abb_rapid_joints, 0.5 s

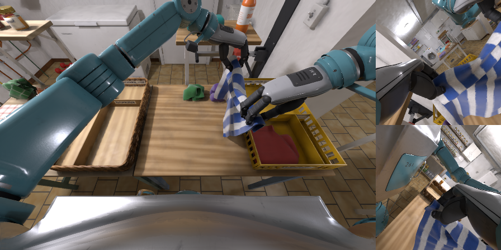R joints 56 65 -29 134 116 -74 -25, 305 -162 330, 0 20 -98, 0 98 20, 3, tips 16 41 122, 22 58 125, 5 60 125. L joints 86 -2 -61 58 99 -62 -40, 522 -157 329, 1 -35 -94, 0 94 -35, 4, tips 16 -39 123, 21 -58 125, 4 -58 125. Torso joints 339. Base. Head 0 57. Camera 127 0 581, 54 0 -84, 0 -100 0
T_ROB_R: MoveAbsJ [56.0,64.5,-29.1,134.5,116.3,-73.9,-25.3], vmax, fine, tool0;
T_ROB_R: g_MoveTo 2.7;
T_ROB_R: Set_thumb [16.3,41.2,122.4];
T_ROB_R: Set_index [21.5,58.2,125.1];
T_ROB_R: Set_middle [4.7,59.6,124.9];
T_ROB_L: MoveAbsJ [85.5,-1.7,-60.5,58.4,99.1,-62.3,-40.1], vmax, fine, tool0;
T_ROB_L: g_MoveTo 3.9;
T_ROB_L: Set_thumb [15.7,-38.9,123.4];
T_ROB_L: Set_index [21.0,-57.9,125.4];
T_ROB_L: Set_middle [4.1,-57.7,125.5];
Set_torso [338.5];
Set_base [0.0,0.0,0.0];
Set_head [0.0,57.3];

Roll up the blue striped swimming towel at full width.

T_ROB_R: MoveAbsJ [54.7,54.2,-40.7,137.4,98.2,-70.7,-17.4], vmax, fine, tool0;
T_ROB_R: g_MoveTo 0.0;
T_ROB_R: Set_thumb [16.9,50.9,118.7];
T_ROB_R: Set_index [20.3,49.9,121.8];
T_ROB_R: Set_middle [4.8,56.0,123.4];
T_ROB_L: MoveAbsJ [79.9,7.1,-62.8,67.0,97.6,-62.9,-41.3], vmax, fine, tool0;
T_ROB_L: g_MoveTo 0.1;
T_ROB_L: Set_thumb [16.7,-51.9,118.4];
T_ROB_L: Set_index [20.3,-48.2,121.8];
T_ROB_L: Set_middle [4.4,-52.1,123.1];
Set_base [0.0,-0.2,0.0];
